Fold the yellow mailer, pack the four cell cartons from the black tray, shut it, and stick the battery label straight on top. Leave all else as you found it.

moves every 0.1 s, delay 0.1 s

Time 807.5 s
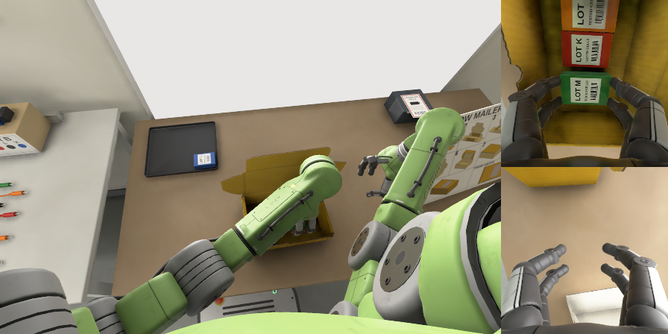C560 R590663329483599498486500599053t518466647i518535646m482535646r482465647e558610267 L534678308496600499482500598070t519544647i518458647m482458647r482544647e477616260

L497509498t500492499i500514499m500515498r500484498
L496505498i500513499
L496503498i500512499r500485499
L497501499m500514499
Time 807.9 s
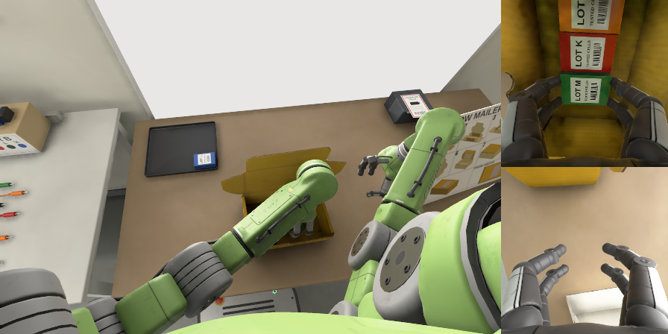C560 R590663329483599498486500599053t518466647i518535646m482535646r482465647e558610267 L533682308497600499482500598070t519544646i518458647m482458647r482544647e476618259

L498500499t500493500r500486499
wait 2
Lt500491499i500513499m500515498r500484498
Lt500490499i500515498m500517498r500482498
L499499499
L498499499t500491499r500483498
Lt500492499i500513499m500515498r500484498
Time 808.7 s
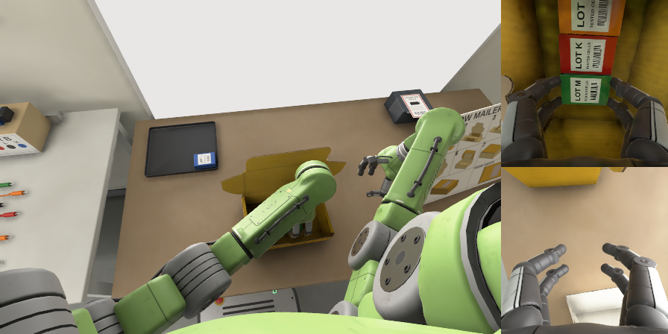C560 R590663329483599498486500599053t518466647i518535646m482535646r482465647e558610267 L533682308497600499482500598070t519544646i518458647m482458647r482544647e475619259

Lr500485498
Lt500493500i500512499m500514498r500486499
hold
L499500499i500511499m500513499
L499501499i500512499r500485499
L499502499t500491499i500514498m500515498r500483498
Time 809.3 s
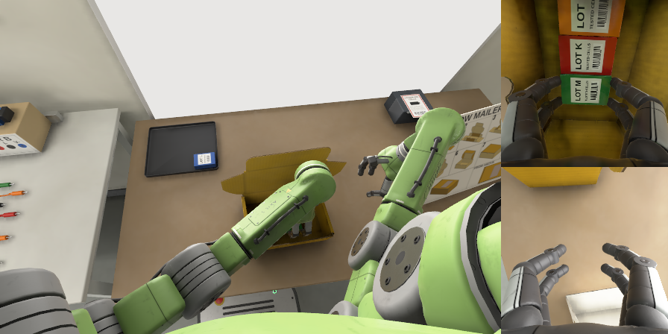C560 R590663329483599498486500599053t518466647i518535646m482535646r482465647e558610267 L533682308497600499482500598070t519545647i518458647m482458647r482544647e475619259

Lt500490499m500516498r500482498
hold
Lt500491499i500514499r500484498
Lt500492499i500513499m500515498
Lt500496500i500506500m500507500r500492500
Lt500500501i500501500m500501500r500500501
Lt500501500i500499500m500499500r500501500
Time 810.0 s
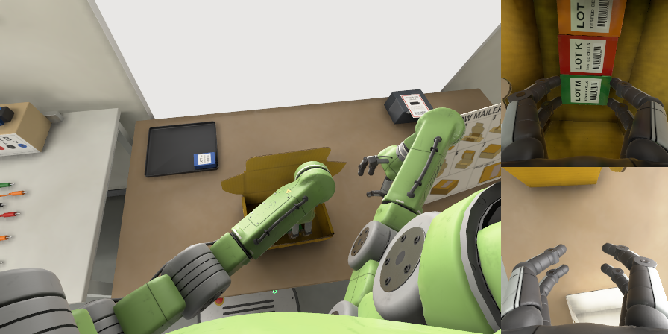C560 R590663329483599498486500599053t518466647i518535646m482535646r482465647e558610267 L533683308497600499482500598071t519545646i518458647m482457647r482544647e475619259

Lt500501500i500498500m500498500r500501500
Lt500502500i500498500m500498500r500501500
Lt500503500i500497500m500497500r500502500
Lt500504500i500494500m500494500r500505500
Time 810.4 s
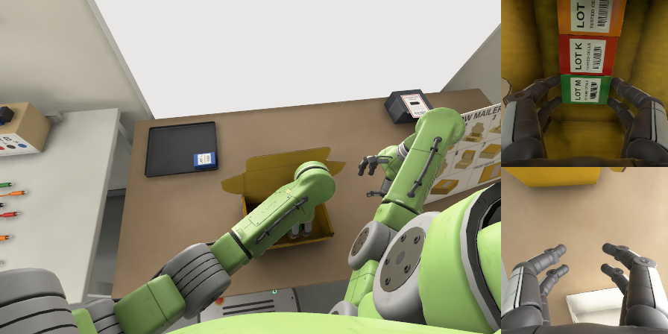C560 R590663329483599498486500599053t518466647i518535646m482535646r482465647e558610267 L533683308497600499482500598075t519547647i518456647m482455647r482546647e475619259

Lm500495500r500504500
Lt500501500
hold
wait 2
L499495499
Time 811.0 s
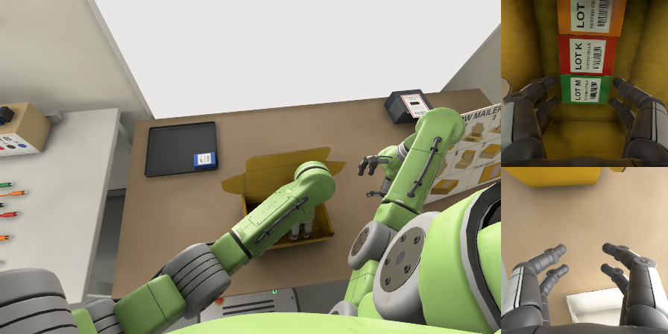C560 R590663329483599498486500599053t518466647i518535646m482535646r482465647e558610267 L533683308497600499482500598084t519550647i518450647m482450647r482550647e475619259

L499488499
L499483499
L499482499
L497481498
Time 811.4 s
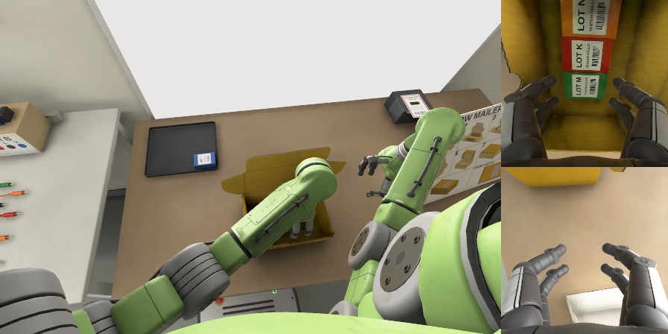C560 R590663329483599498486500599053t518466647i518535646m482535646r482465647e558610267 L533677308497600500482500598084t519550647i518450647m482450647r482550647e475617259

Re500499500 L494478496e498496499
L493475495
L492475495
L484480494
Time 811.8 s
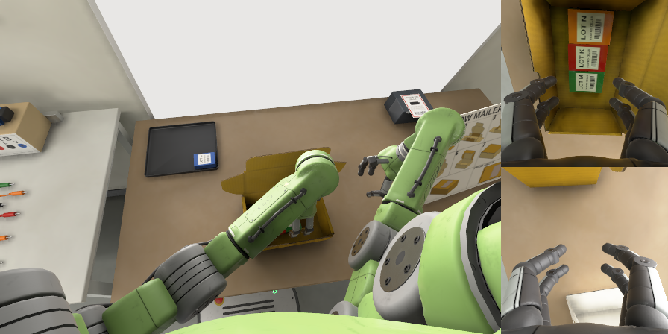C560 R590663329483598497486500599053t518466647i518535646m482535646r482465647e558610267 L530667306497600500482500598084t519550647i518450647m482450647r482550647e473614257

L472489492
L472495492
L484499495
hold
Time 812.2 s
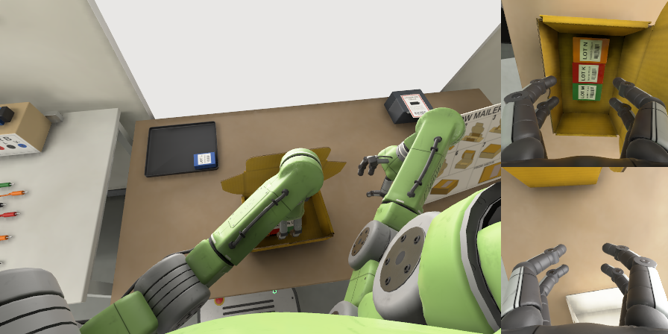C560 R590663330483599498486500599053t518466647i518535646m482535646r482465647e558610267 L521664304497600500482500598084t519550647i518450647m482450647r482550647e467614253

hold
hold
hold
L484496498500501499500t500501500i500499500m500499500
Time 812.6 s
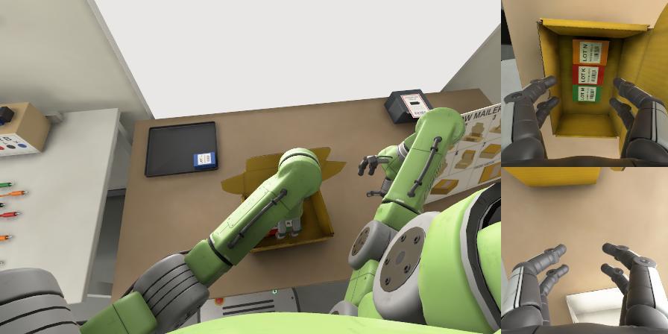C560 R590663329483598497486500599053t518466647i518535646m482535646r482465647e558610267 L521664304497600499482500598084t519550647i518450647m482450647r482550647e466614253

L470492497500501498500i500498500m500498500r500501500
L465491496500501497500t500501500
L466493496t500501500r500502500
L464496495499500499500
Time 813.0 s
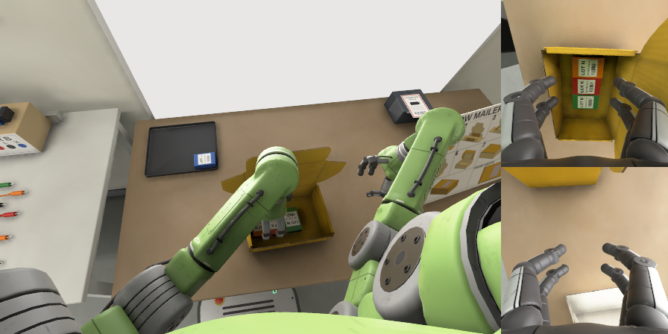C560 R590663329483599498486500599053t518466647i518535646m482535646r482465647e558610267 L508661303500600500484500599086t519551647i518449647m482449647r482551647e458614247

L462498493499500501500t500501500i500499500
L462498492
L462499492500500502500
L461500495499500503500
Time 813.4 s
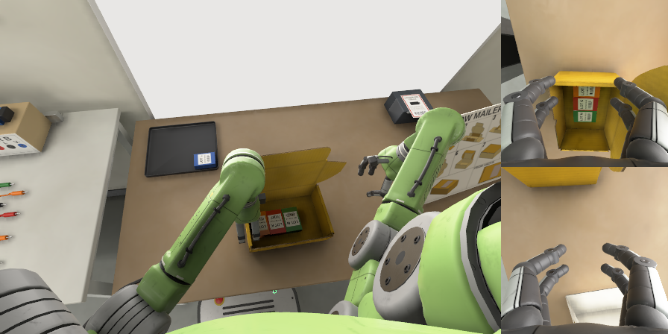C560 R590663330483598497486500599053t518466647i518535646m482535646r482465647e558610267 L494660300500600499484501599088t519552647i518448647m482448647r482552647e452614241

L461502499499500505500
L461502502499499506500
L463502504499499505500
L468502511500497502500
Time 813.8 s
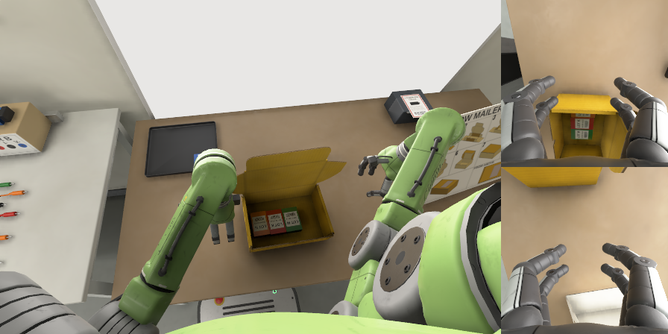C560 R590663330483599498486500599053t518466647i518535646m482535646r482465647e558610267 L478661301494600497483501598088t519552647i518448647m482448647r482552647e448614235

L474503517501494499500
L476503521501493497500
L476503522501493497500
L476503522502493497500
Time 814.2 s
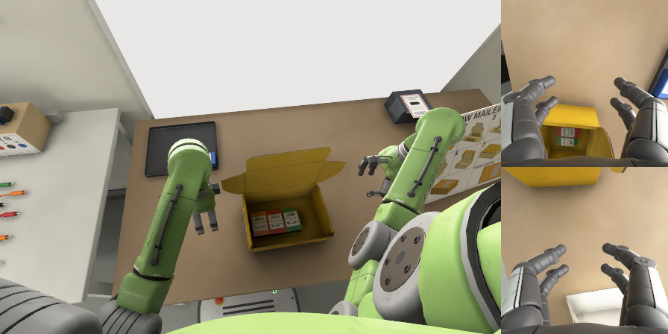C560 R590663330483599498486500599053t518466647i518535646m482535646r482465647e558610267 L467662308497600497475502597088t519552647i518448647m482448647r482552647e449616237

L478504521502492497500
L484503521502489498500
L491503521501486500500
L495503522501484501500
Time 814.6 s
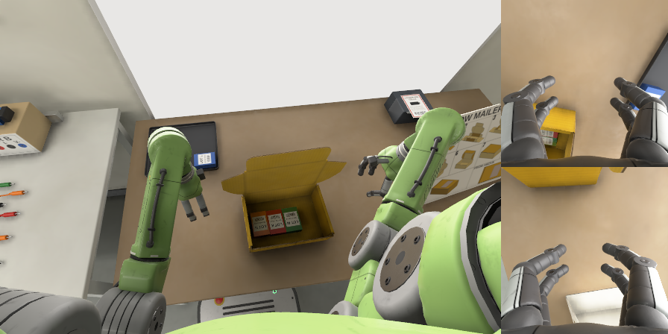C560 R590663330483599498486500599053t518466647i518535646m482535646r482465647e558610267 L459664318501600499461502592088t519552647i518448647m482448647r482552647e450617243

L496503522501483501500
L496503523500483500500
L496503523500483500500
L496503523501484500500
